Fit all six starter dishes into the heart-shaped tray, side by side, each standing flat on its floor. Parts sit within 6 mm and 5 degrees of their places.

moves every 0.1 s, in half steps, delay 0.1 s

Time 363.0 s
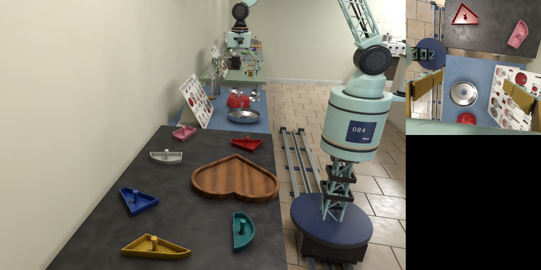C524 R549595644501600500402501520176e626422626

hold
B502500500
B508500500
B516500500
B524501500
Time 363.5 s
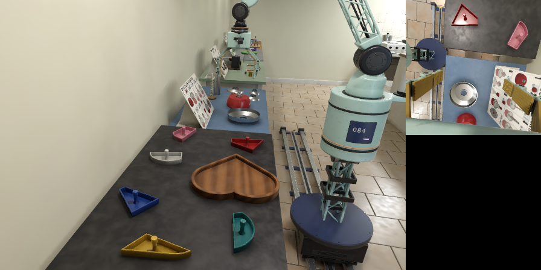C524 R548595641501600499402501520176e625422623

B532501499
B539500499
B545500499
B550501499
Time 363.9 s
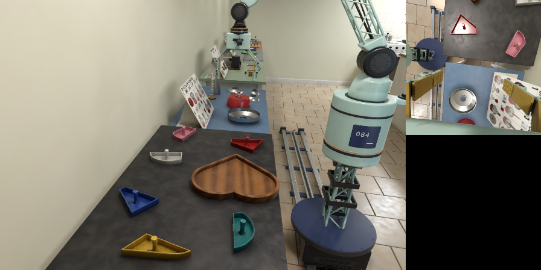C524 R545595625501600499402501520176e622422607

B555502499
B559501499
B563501499
B565501499
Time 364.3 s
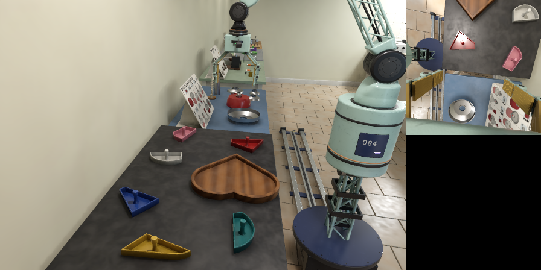C524 R542595604501600500402501521176e619422588

B566501499
B565502499
B564502499
B563501499
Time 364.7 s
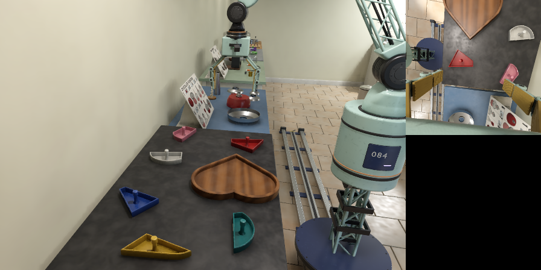C524 R537595572501600500402501521176e614422553

B561501499
B557502499
B552501499
B546501499
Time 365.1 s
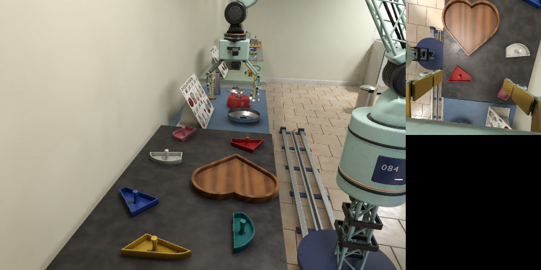C524 R532595547501600500402501521176e609422528

B540501499
B534501499
B527501500
B519500500
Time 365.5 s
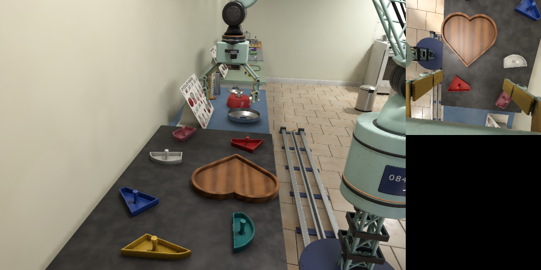C524 R530595532501600500402501521176e606422513

B511500500
hold
hold
hold
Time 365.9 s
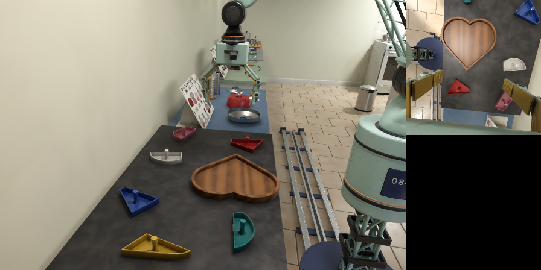C524 R529595530501600500402501521176e606422510

hold
hold
hold
R511504512500500500485
R523512527500500500460
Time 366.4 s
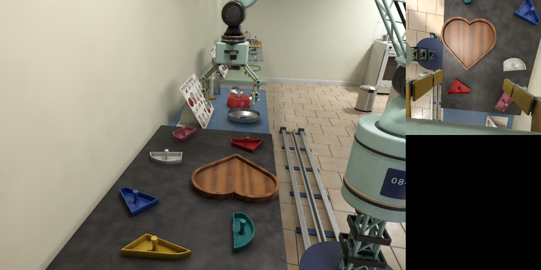C524 R530595530501600500402501521176e606422511

R536520550500500500460
R547528568500500500460
R552534578500500500460
R554538579500500500460
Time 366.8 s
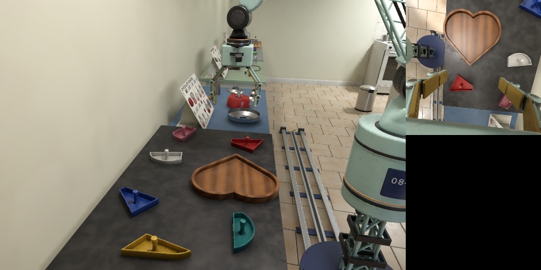C524 R538600542501600499402501521141e608423520

R551544574503500499460
R549552569503500499460
R544562565503500499460
R539570561505500497460
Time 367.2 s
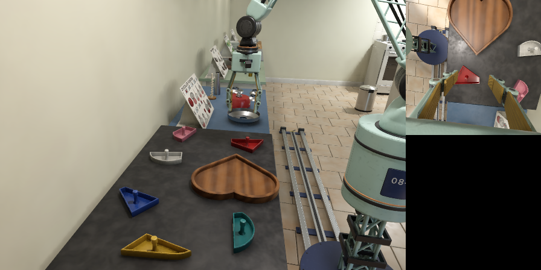C524 R549611558500600498402501521084e606428533

R534578549505500497469
R528582537
R518568523
R509548511
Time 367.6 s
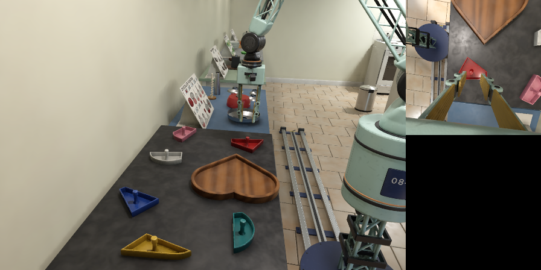C524 R556628568501600498402502521046e598437544

R506522502
hold
hold
hold
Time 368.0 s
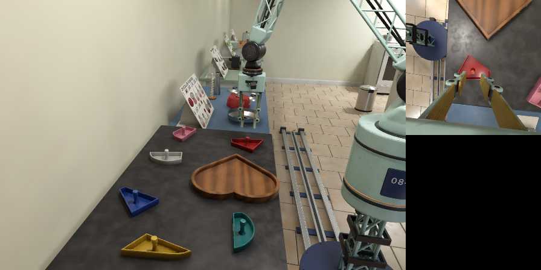C524 R557632569501600500402501521046e596439545

R498514499500500500503
R500528500500500500495
R503540499
R505544497500500500489
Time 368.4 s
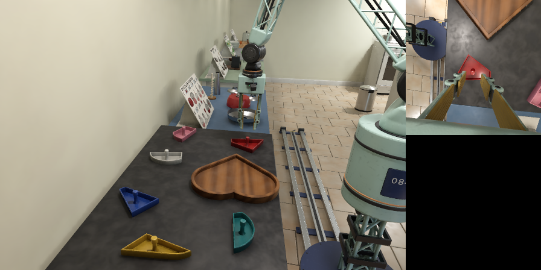C524 R557637569501600500402501521046e593443547

R503546499
R500546500
R501542498501500503497
R501534498
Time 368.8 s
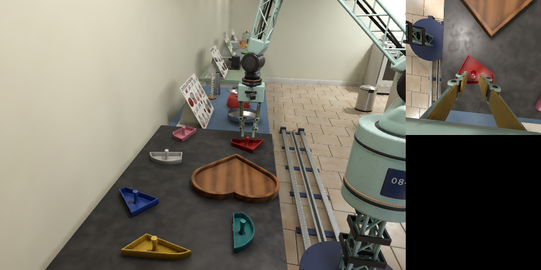C524 R558647569502600500402502521035e586450551

R502520501
R502506501500500500500
hold
hold
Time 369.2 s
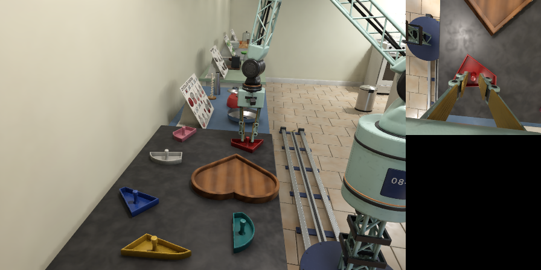C524 R558650569501600500402501521035e585452552

R500500500500500500465
hold
hold
hold
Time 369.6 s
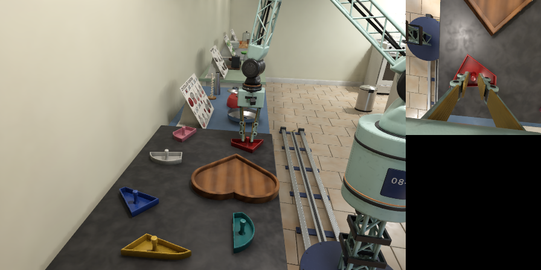C524 R558650569501600500402501521017e585452552

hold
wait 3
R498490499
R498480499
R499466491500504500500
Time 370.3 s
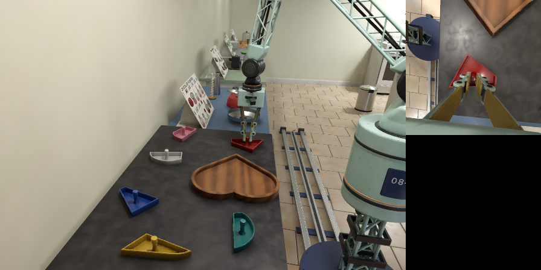C524 R557649569501600500402501521017e586451551

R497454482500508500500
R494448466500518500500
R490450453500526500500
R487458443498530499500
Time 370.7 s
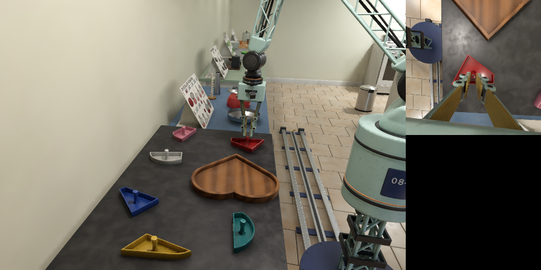C524 R557639563500600500405500531018e591442542

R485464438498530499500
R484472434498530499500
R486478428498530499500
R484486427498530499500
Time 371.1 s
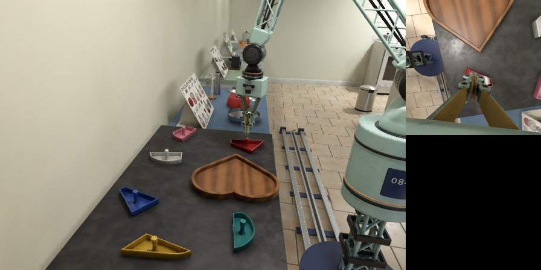C524 R554632549500600501415500553000e592436529

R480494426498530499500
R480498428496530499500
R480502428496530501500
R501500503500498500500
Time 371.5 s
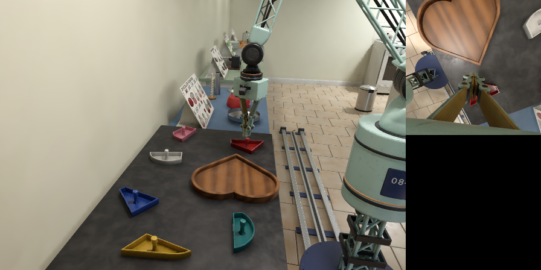C524 R550630533501600501430500571000e589435518

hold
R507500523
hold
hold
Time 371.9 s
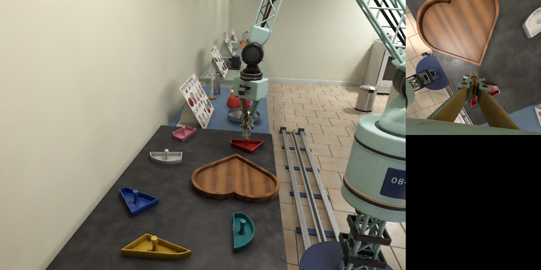C524 R550630535501600501427500568000e590435521

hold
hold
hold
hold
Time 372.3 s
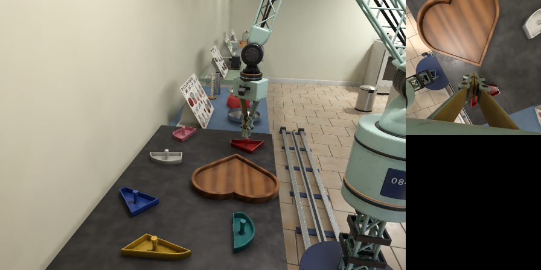C524 R550630535501600501427500568000e590435521

hold
R499500502500500500540
R501500509500500500540
R504498518500500500540
R510498535500500500537
R512498546
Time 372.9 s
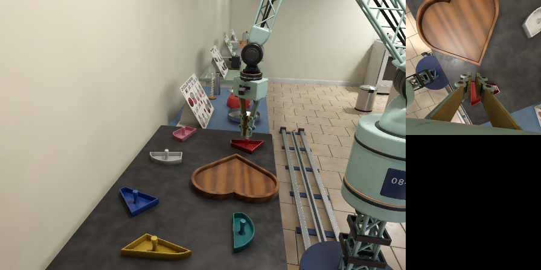C524 R551630538501600501427500568026e591435524

R512498552
R513498555500500500500
R515500558
R515504558
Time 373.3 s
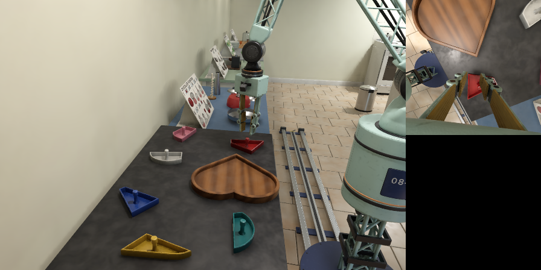C524 R554630550501600500427501568042e594436533

R515510558
R513518555
R508534545
R505548531
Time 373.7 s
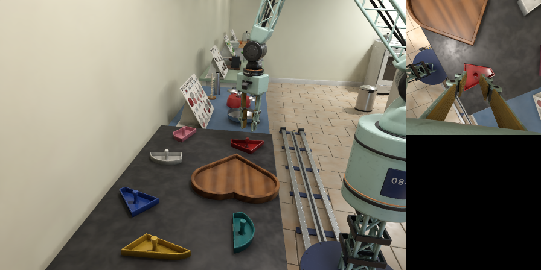C524 R557632561501600499427501568042e595438540

R503558518500500500500
R500558506
R499554502
R500548500
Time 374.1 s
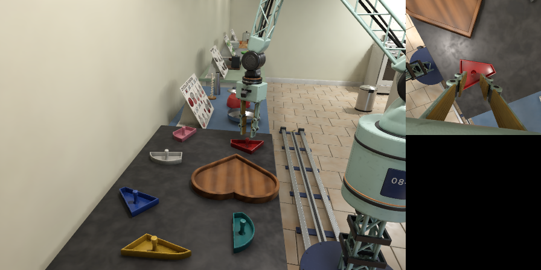C524 R557645566501600498427502568042e586449549

R503536499
R503524499
R503512499
hold
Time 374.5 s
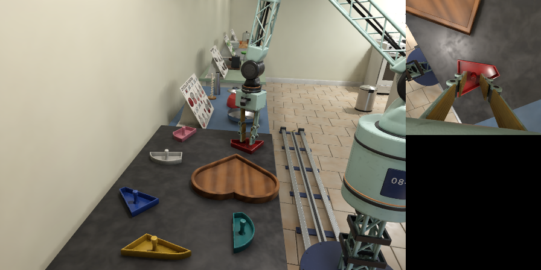C524 R558653565501600499427501568042e583454551

hold
R500498500500502500460
R500500500500500500460
R500500500500500500460
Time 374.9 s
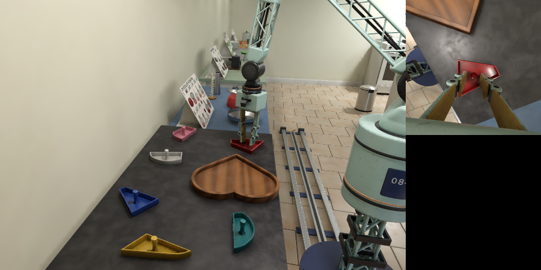C524 R558653566501600499427501569042e583454551

hold
R500500500500500500468
hold
hold
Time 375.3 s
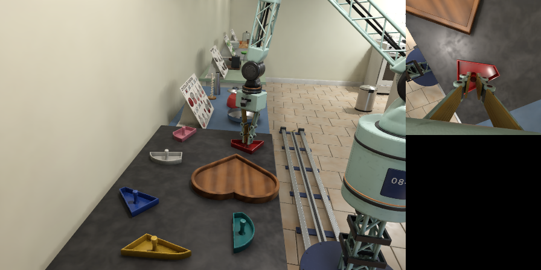C524 R558653566501600499427501569016e583454551

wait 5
R500498500
hold
R500494500
R498492499
R501490498
R501492498
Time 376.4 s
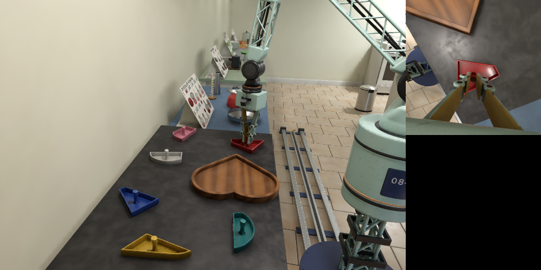C524 R558651565501600499427501569016e583453550

R501490498
R500488500
R500490500
R499494502
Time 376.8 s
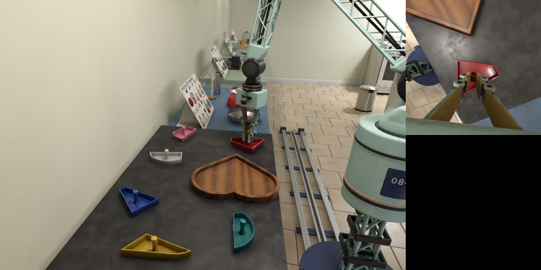C524 R558649565501600499427501568016e584451549

R499496502
hold
hold
hold
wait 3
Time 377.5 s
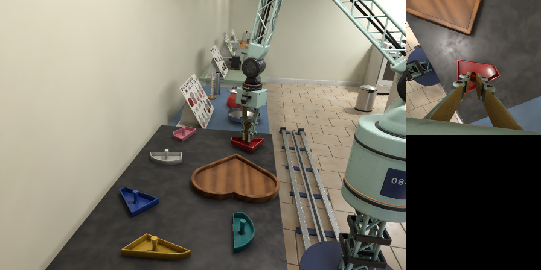C524 R558649565501600499427501569016e585451549

R501492498
R499486496
R497480491500504500500
R494476481500510500500
R492476468500516500500
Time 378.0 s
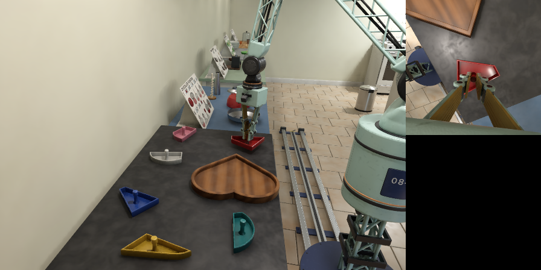C524 R557646564500600499428501570016e586449548

R489476456500522500500
R488480452500524500500
R490486448498526499500
R487490445498526499500
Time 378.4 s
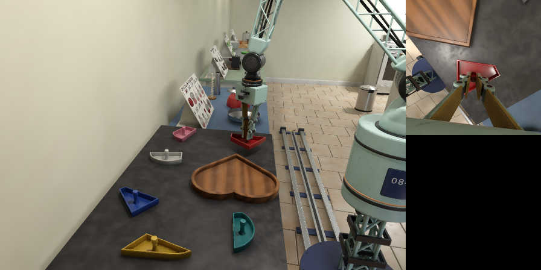C524 R555641554500600500442500581016e586444537

R483492442498526499500
R484492440498524499500
R486494441497524501500
R485494442497526501500
